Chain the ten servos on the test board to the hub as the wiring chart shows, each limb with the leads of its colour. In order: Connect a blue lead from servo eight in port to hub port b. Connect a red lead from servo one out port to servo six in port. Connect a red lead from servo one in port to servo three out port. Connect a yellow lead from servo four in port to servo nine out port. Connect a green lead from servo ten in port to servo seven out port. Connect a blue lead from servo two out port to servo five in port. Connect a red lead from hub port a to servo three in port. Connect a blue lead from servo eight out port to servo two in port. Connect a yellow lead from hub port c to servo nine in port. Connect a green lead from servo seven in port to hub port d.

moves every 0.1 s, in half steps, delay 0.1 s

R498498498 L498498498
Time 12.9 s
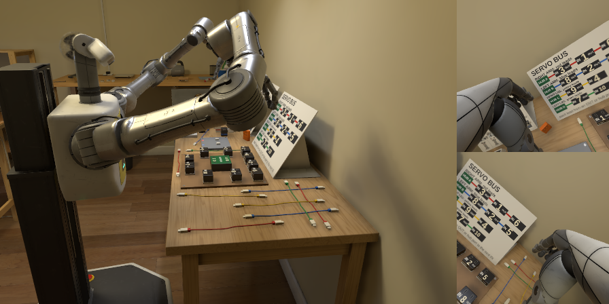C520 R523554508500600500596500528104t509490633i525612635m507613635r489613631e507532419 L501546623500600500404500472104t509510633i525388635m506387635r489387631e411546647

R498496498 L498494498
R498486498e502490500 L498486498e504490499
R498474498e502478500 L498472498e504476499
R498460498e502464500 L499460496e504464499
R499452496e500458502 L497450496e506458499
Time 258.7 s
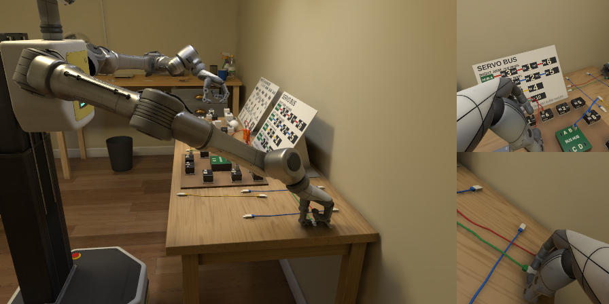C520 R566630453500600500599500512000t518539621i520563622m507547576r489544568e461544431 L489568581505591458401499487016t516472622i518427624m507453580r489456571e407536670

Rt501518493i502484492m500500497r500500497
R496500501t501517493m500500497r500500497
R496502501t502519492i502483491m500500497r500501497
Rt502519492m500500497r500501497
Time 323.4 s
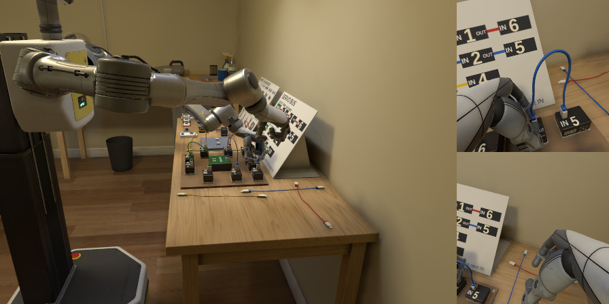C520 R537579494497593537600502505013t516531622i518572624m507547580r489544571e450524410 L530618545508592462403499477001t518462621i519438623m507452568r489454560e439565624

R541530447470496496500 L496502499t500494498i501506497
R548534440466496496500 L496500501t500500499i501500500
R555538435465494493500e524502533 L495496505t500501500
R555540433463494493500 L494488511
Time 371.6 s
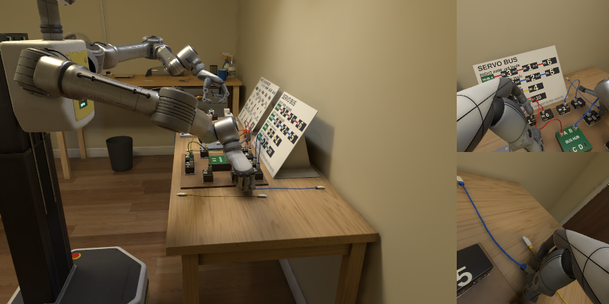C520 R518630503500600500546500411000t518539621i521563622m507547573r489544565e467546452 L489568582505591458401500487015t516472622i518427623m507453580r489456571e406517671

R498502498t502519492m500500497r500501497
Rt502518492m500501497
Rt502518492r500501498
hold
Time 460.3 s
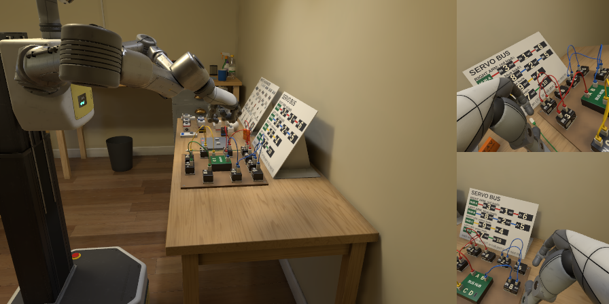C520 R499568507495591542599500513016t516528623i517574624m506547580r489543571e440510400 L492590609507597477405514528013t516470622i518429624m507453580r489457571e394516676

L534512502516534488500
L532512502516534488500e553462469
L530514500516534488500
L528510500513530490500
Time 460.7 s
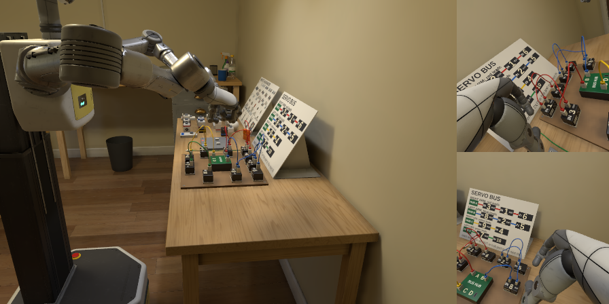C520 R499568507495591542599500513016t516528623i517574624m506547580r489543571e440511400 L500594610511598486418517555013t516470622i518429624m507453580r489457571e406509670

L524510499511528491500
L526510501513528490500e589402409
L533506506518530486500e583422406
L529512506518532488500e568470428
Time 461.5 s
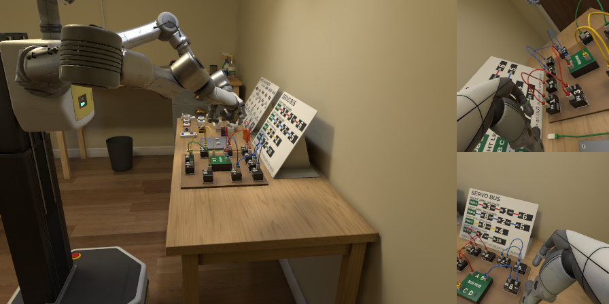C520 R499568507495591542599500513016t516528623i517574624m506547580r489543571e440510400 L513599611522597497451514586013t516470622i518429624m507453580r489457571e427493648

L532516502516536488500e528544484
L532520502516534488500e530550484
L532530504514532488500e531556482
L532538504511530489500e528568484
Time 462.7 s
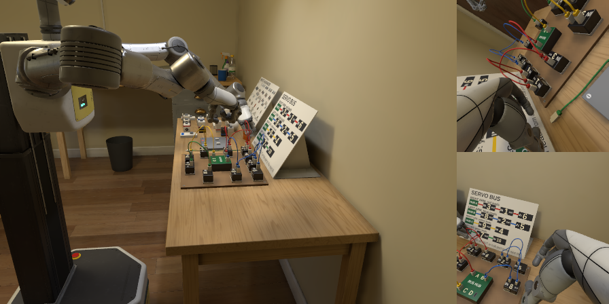C520 R499568507495591542599500513016t516528623i517574624m506547580r489543571e439511400 L527615613537593503492500600013t516470622i518429624m507453580r489457571e437519644

L498498500
L496502497
L495512495
L493526491500502498500e504532497
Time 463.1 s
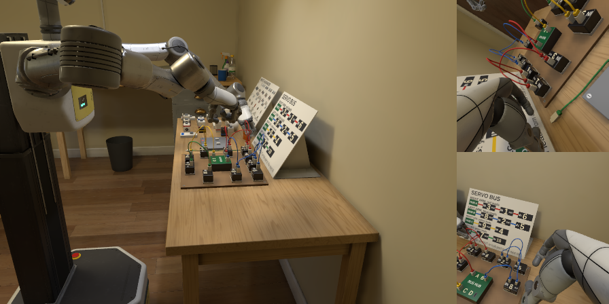C520 R499568507495591542599500513016t516528623i517574624m506547580r489543571e439511400 L527616613537593503492500600013t516470622i518429624m507453580r489457571e438520643

Re504498503 L491542489e502546498
L491548489e505550495
L493546491e505546491
L495536495
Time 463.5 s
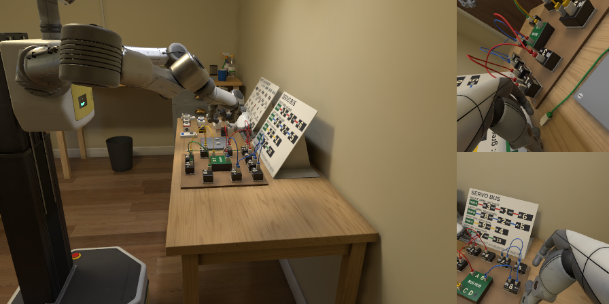C520 R499568507495591542599500513016t516528623i517574624m506547580r489543571e440510400 L526624611537593502493500600013t516470622i518429624m507453580r489457571e438526644

L496524499
L498510500
hold
hold
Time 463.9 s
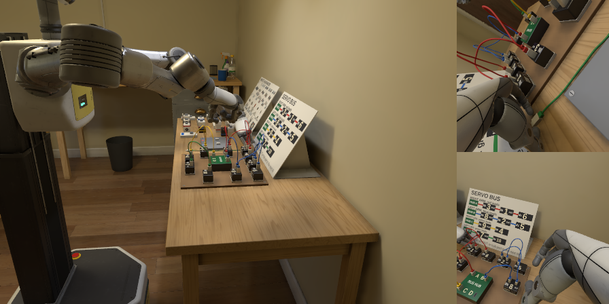C520 R499568507495591542599500513016t516528623i517574624m506547580r489543571e440510400 L526629611537593502493500600013t516470622i518429624m507453580r489457571e438531643

L498498500
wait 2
L498500500
Lt500497500i500503499
Lt500496499i501506498m500500499
Lt500499500i500502500m499500500
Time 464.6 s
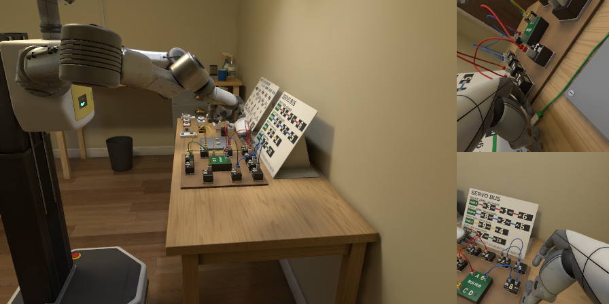C520 R499568507495591542599500513016t516528623i517574624m506547580r489543571e440510400 L526629610537593502493500600012t516469622i518429624m507453580r489457571e438531643

L496500499t500499500i500501500
Lt500492498i501507497m500500498r500500498
Lt500500501i500499500m500500501r500500501
Lt500500501i500501501
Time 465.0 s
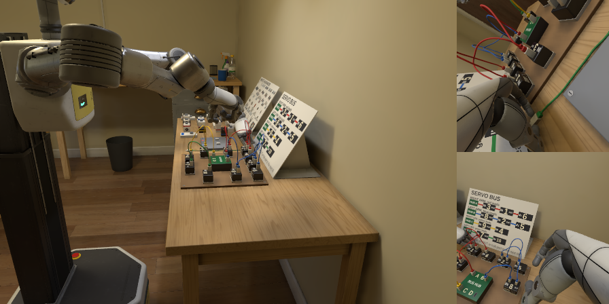C520 R499568507495591542599500513016t516528623i517574624m506547580r489543571e440510400 L526629610537593502493500600005t517465621i519434622m507453579r489457570e438531643

Lt500499501i500500501m500500501r500500501
Lt501489497i502510496m500500498r500500498
L498500502t502482493i503518491m500500496r500500497
Lt502481492i504518491r500500497
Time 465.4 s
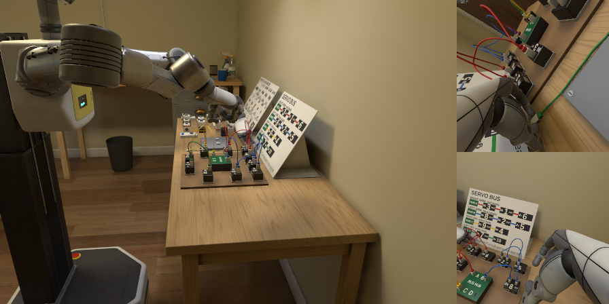C520 R499568507495591542599500513016t516528623i517574624m506547580r489543571e440510400 L526629610537593502493500600001t518462622i519436622m507454579r489457571e438531643

Lt502481492m500500497r500500497
L498500500t502481492m500500497r500500497
Lt502481492m500500497r500500497
Lt502481492m500500497r500499497
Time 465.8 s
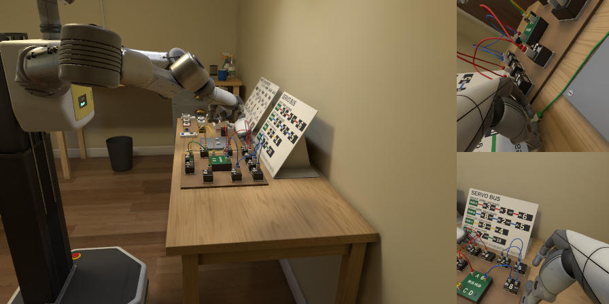C520 R499568507495591542599500513016t516528623i517574624m506547580r489543571e440510400 L526629611537593502493500600000t518461622i519437622m507453575r489457567e438531643

Lt502481492m500500497r500499497
Lt502481492m500500497r500499497
Lt502481492m500499497r500499497
Lt502481492r500499498
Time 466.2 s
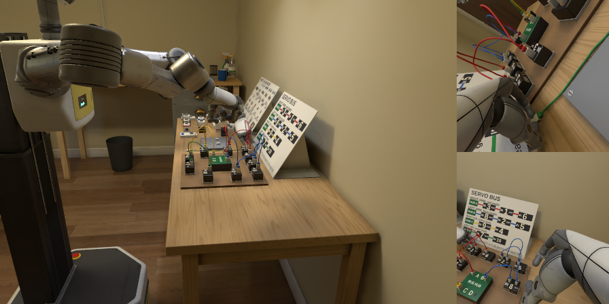C520 R499568507495591542599500513016t516528623i517574624m506547580r489543571e440510400 L526629611537593502493500600000t518461622i519437622m507453571r489455563e438531643

L498496500t502481492m500499498r500498499
L498490500t502481492m500499499
L498482500t502481492
L498478500t502481491
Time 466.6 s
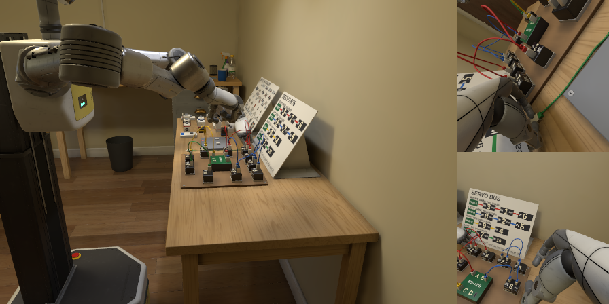C520 R499568507495591542599500513016t516528623i517574624m506547580r489543571e440510400 L526629611537593502493500600000t518461622i519438622m507452568r489453560e438531643

L496482499t502481491
Lt502481491
Lt501481491
Lt501481491
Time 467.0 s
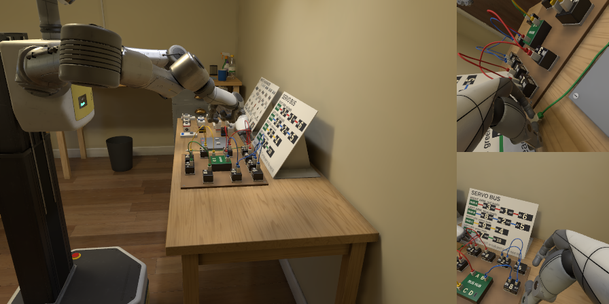C520 R499568507495591542599500513016t516528623i517574624m506547580r489543571e440510400 L526626610537593502493500600000t518461622i519437622m507452568r489453560e438528643

Lt501481491
L498500500t501481491
L498506500t501481491
L498512500t501481491
L498516500t501481491
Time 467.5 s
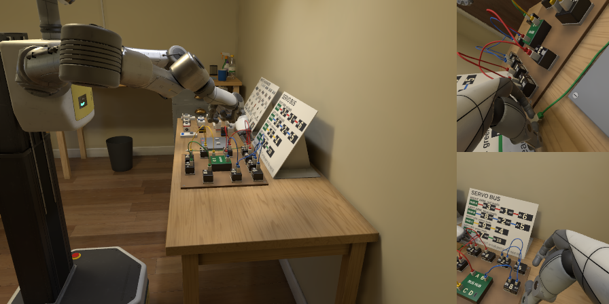C520 R499568507495591542599500513016t516528623i517574624m506547580r489543571e440510400 L526627611537593502493500600000t518461622i519437622m507452568r489453560e438529643

L498512500t501484493i503515493
L498506500t501486494i502513494
L498500500t500493497i500507497
Lt500500501i499500500
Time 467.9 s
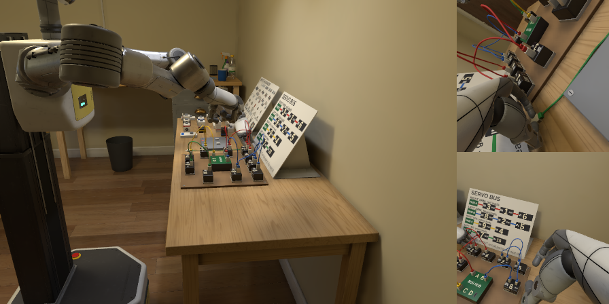C520 R499568507495591542599500513016t516528623i517574624m506547580r489543571e440510400 L526629611537593502493500600000t518461622i519438623m507452568r489453560e438531643

Lt500501500i500499500
hold
Li500499499
Lt500501500
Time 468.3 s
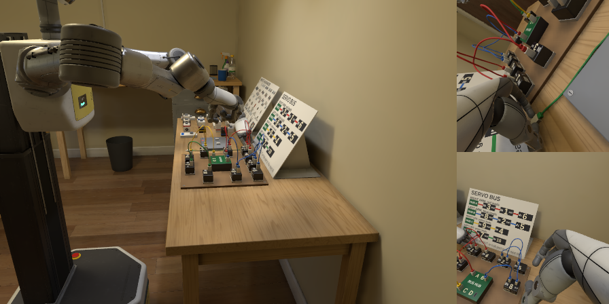C520 R499568507495591542599500513016t516528623i517574624m506547580r489543571e440510400 L526629611537593502493500600003t517463622i519436623m507452568r489453560e438532643

Lt500503500i500497500
Lt500503500i500497500
Li500498500
Lt500502500m500501504r500501503
Lt499504500i499497501m500501507r500503506
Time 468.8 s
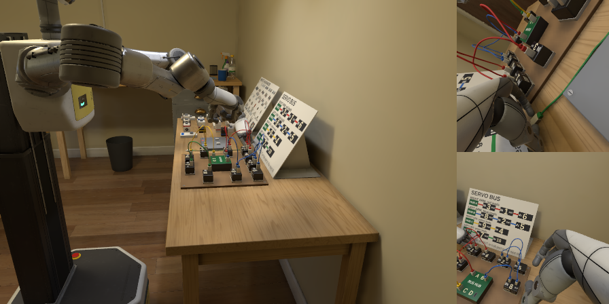C520 R499568507495591542599500513016t516528623i517574624m506547580r489543571e440510400 L526630611537593502493500600007t517466622i519433622m507452568r489453560e438532643

L498498500502500502500m500502508r500503507
L498496500501500510500i499497501m500500506r500502506
L500496500499500520500i500497501m500500505r500500504e521514462
L502494498499500526500i500498501m500500502r500500503
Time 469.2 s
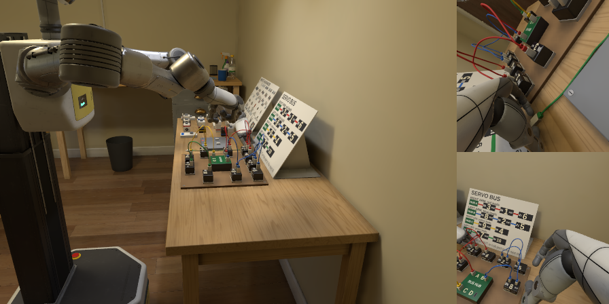C520 R499568507495591542599500513016t516528623i517574624m506547580r489543571e440510400 L526629611535594503493500600011t516469622i518430623m507454577r489457568e439531641

L502494498498500530500m500500502e525550447
L502494498498500528500
L498496500499500524500
L496494497500500516500
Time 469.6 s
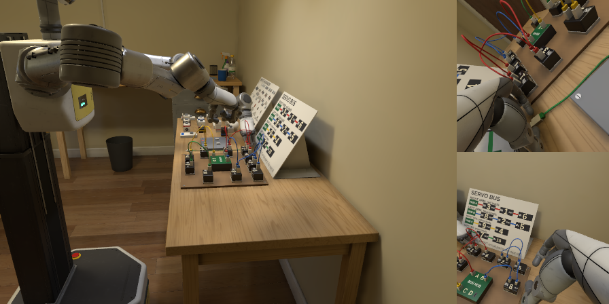C520 R499568507495591542599500513016t516528623i517574624m506547580r489543571e440510400 L526629611516599501493500600013t516470622i518428624m507453580r489457571e444538632

hold
hold
hold
hold
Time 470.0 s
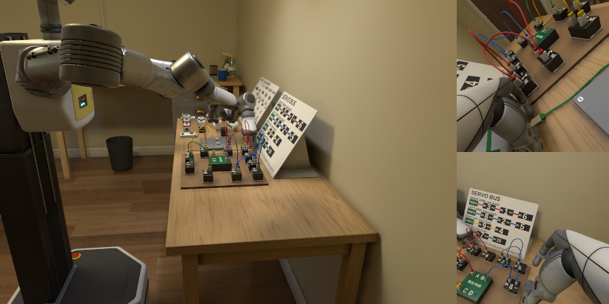C520 R499568507495591542599500513016t516528623i517574624m506547580r489543571e440510400 L526629611509600501493499600013t516470622i518428624m507453580r489457571e445543628

Li499500499
hold
L494498499
hold
L494496497500500500500
L494496497
hold
L494500499i499499501
L492502501
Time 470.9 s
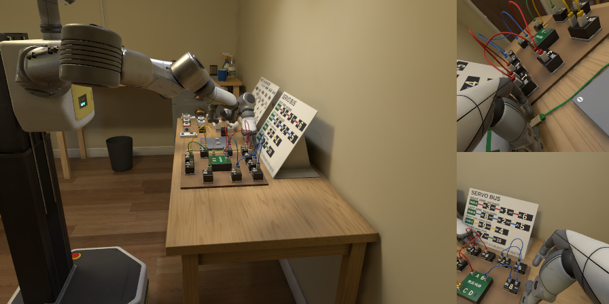C520 R499568507495591542599500513016t516528623i517574624m506547580r489543571e440510400 L526629611509600501493500600012t516470622i518429623m507453580r489457571e445542628

L492506501
L494506501
hold
L494506501
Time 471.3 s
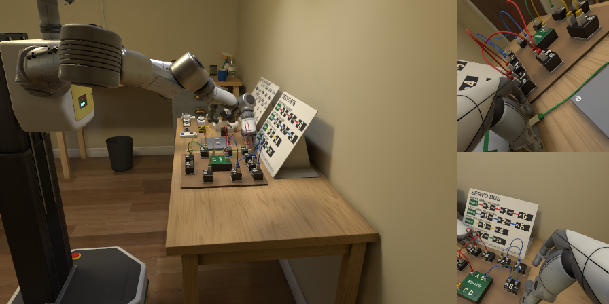C520 R499568506495591542599500513016t516528623i517574624m506547580r489543571e440510400 L525630611509600501493500600013t516470622i518429624m507453580r489457571e445543628

Lt500497500i500503500
L494504501t500495499i501505499m500500499r500500499
Lt501488497i502512496m500500497r500500497
Lt502482494i504519492m500500496
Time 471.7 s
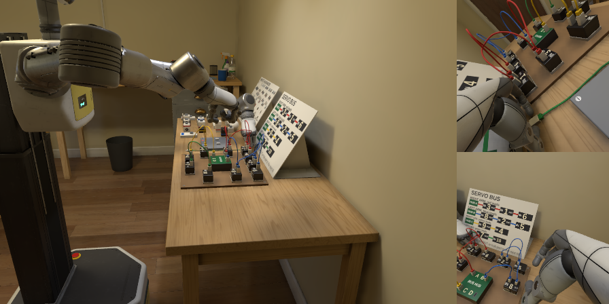C520 R499568506495591542599500513016t516528623i517574624m506547580r489543571e440510400 L525630611509600500493500600009t517467622i518430623m507453580r489457571e445544628

Lt499503501i499497502m500500502r500500502
L494500499t499506502i498494503
L494502499t500496500i499502500m500500502r500500501
L496504499t501486496i502511496m500500497r500500497
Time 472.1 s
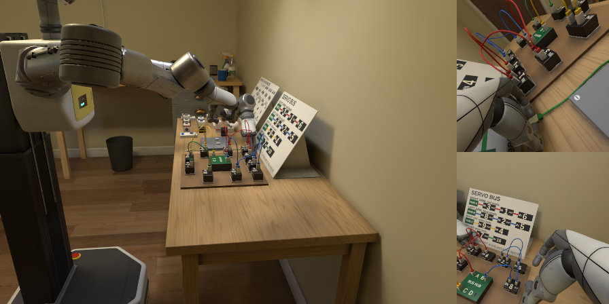C520 R499568507495591542599500513016t516528623i517574624m506547580r489543571e440510400 L525630611509600501493500600004t517464621i519435622m507454580r489457571e445544628

Lt502480493i503518492
Lt501483493m500500496r500500497
L494504501t501482493i503517492m500500497r500500497
Lt501482493m500500497r500500497
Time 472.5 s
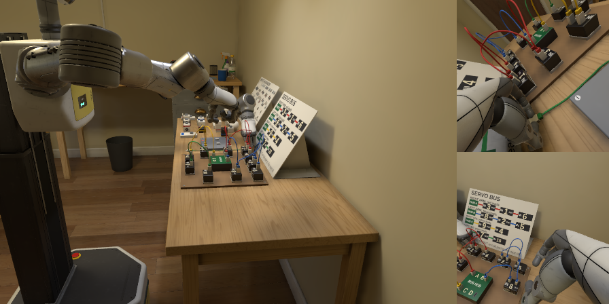C520 R499568506495591542599500513016t516528623i517574624m506547580r489543571e440510400 L525630611509600501493500600000t518461621i519437622m507453576r489457568e445545627

Lt501482493m500500497r500499497
Lt501482493m500500497r500499497
Lt502482493m500500497r500499497
L494502501
